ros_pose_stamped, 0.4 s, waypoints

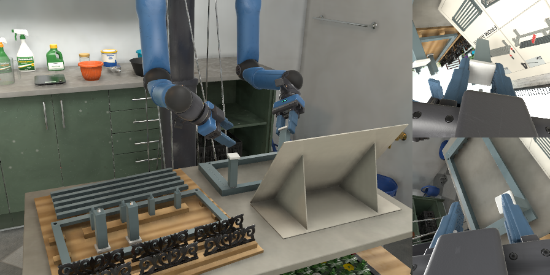R 493 -156 1054, -2 79 -62, 76 -39 -53, 56. L 553 22 1054, 59 -62 -52, 80 34 50, 33. Base. Camera 1412 -826 1492, -78 50 -37, 53 85 2
right_pose: {position: {x: 0.4931, y: -0.1562, z: 1.0542}, orientation: {x: -0.816, y: -0.377, z: -0.173, w: 0.402}}
right_gripper: {position: 0.0559}
left_pose: {position: {x: 0.5530, y: 0.0218, z: 1.0536}, orientation: {x: 0.573, y: 0.658, z: -0.044, w: 0.486}}
left_gripper: {position: 0.0333}
base: {forward: 0.0000, left: 0.0000, turn_left: 0.000}

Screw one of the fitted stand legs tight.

right_pose: {position: {x: 0.4938, y: -0.1487, z: 1.0397}, orientation: {x: -0.731, y: -0.594, z: -0.170, w: 0.290}}
left_pose: {position: {x: 0.5568, y: 0.0905, z: 1.0361}, orientation: {x: 0.454, y: 0.826, z: -0.029, w: 0.332}}
left_gripper: {position: 0.0239}
